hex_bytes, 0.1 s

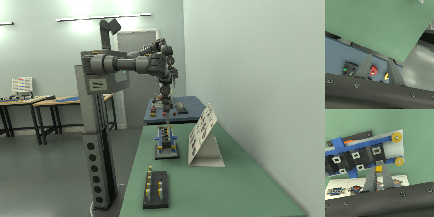R 8 375 1233, 0 100 0, -1 0 100, 13. L 61 190 1558, 0 100 0, -98 0 -20, 36. Base. Camera 552, -1 23 97, 100 6 0

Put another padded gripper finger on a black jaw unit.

80280281F800800800FFB800800800800800800ABE800800800
